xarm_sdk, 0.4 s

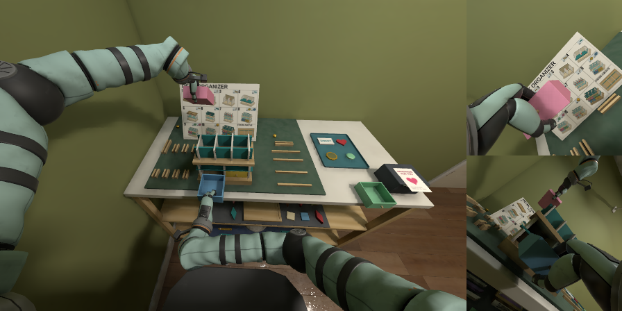R 406 101 854, 69 -12 -71, 70 -13 70, 9, tips 13 27 104, 17 48 104, 3 49 104. L 687 170 1123, 9 1 -100, -100 0 -9, 10, tips 12 -27 104, 18 -49 105, 3 -51 103. Base. Camera 119 5 1415, 68 3 -73, 4 -100 0
right.set_servo_cartesian([405.9, 101.3, 854.0, 135.4, -0.6, 79.7])
right.set_gripper_position(100)
right.move_thumb(12.9, 26.8, 104.2)
right.move_index(17.5, 48.4, 104.4)
right.move_middle(3.0, 49.5, 104.3)
left.set_servo_cartesian([686.9, 170.1, 1122.5, -174.8, 0.3, -90.0])
left.set_gripper_position(108)
left.move_thumb(12.4, -26.8, 103.7)
left.move_index(17.7, -48.7, 104.6)
left.move_middle(3.0, -50.5, 103.4)
base.move(0.0, 0.0, 0.0)

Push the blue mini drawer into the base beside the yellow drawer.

right.set_servo_cartesian([405.8, 112.7, 853.4, 135.5, -0.8, 80.0])
right.set_gripper_position(0)
right.move_thumb(14.3, 38.6, 100.8)
right.move_index(17.1, 44.4, 103.2)
right.move_middle(3.1, 46.7, 103.3)
left.set_servo_cartesian([686.9, 169.8, 1123.0, -174.8, 0.4, -90.0])
left.set_gripper_position(1)
left.move_thumb(13.0, -36.3, 101.2)
left.move_index(17.3, -46.0, 103.7)
left.move_middle(3.1, -48.4, 102.6)
base.move(-0.2, 0.1, 0.0)
